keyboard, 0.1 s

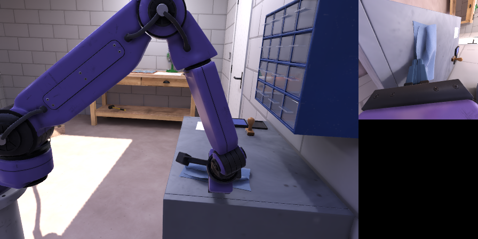R 107 330 554, 4 64 76, 4 -77 64, 2. Camera 1254, 1 29 96, 100 -4 0

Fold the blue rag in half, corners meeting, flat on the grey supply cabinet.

> a1 s3 x1
